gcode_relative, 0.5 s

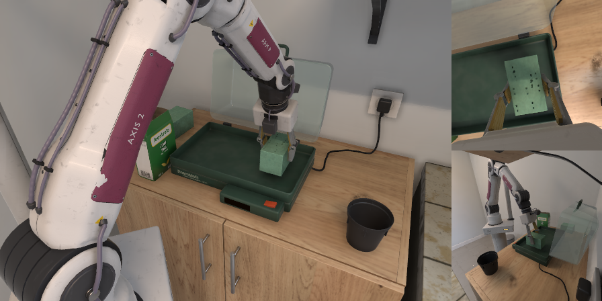R 503 353 100, 21 22 -95, 71 -70 0, 64. Camera 154 -317 612, 23 79 -56, 96 -30 -2

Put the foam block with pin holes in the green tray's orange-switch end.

G91 G1 X-0.6 Y0.4 Z-13.6 A-0.1 B-0.2 C-0.1 S104.6
